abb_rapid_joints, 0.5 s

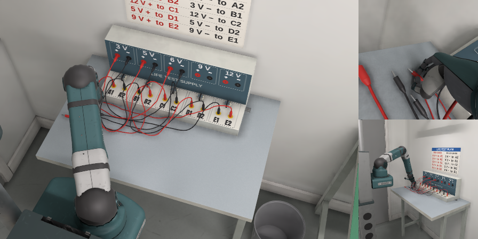R joints -31 64 92 -13 8, 578 338 -6, -3 8 -100, 91 42 0, 0, tips 18 37 105, 21 56 107, 6 43 69. Torso joints 706. Base. Camera -316 -374 1517, 52 20 -83, 36 -93 0
MoveAbsJ [-31.3,63.5,92.0,-13.0,8.3], vmax, fine, tool0;
g_MoveTo 0.0;
Set_thumb [17.8,36.9,104.7];
Set_index [20.6,56.2,106.5];
Set_middle [6.4,43.3,69.2];
Set_torso [706.0];
Set_base [0.0,0.0,0.0];

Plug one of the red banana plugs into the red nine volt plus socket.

MoveAbsJ [-31.8,57.9,95.7,-11.0,8.0], vmax, fine, tool0;
Set_thumb [19.6,50.0,98.7];
Set_index [21.4,43.0,99.7];
Set_middle [6.4,43.4,63.9];
